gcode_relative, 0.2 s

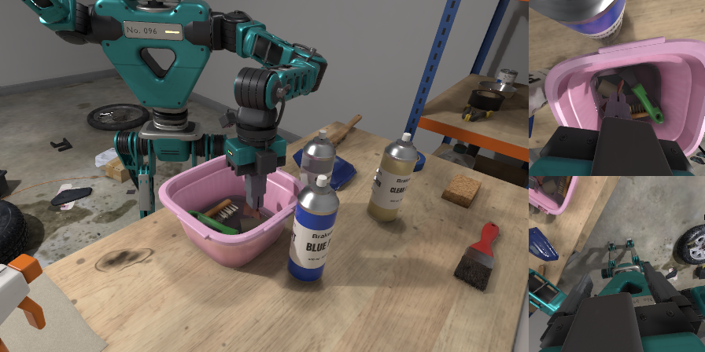R 283 22 403, 0 0 -100, 0 -100 0, 94. L 581 270 94, 6 2 -100, 43 -90 0, 2. Camera 1067 237 463, -84 8 -54, 6 100 6

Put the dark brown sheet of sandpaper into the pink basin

T2 G91 G1 X0.7 Y-0.2 Z-25.1 A-0.4 B1.9 C0.0 S0.0
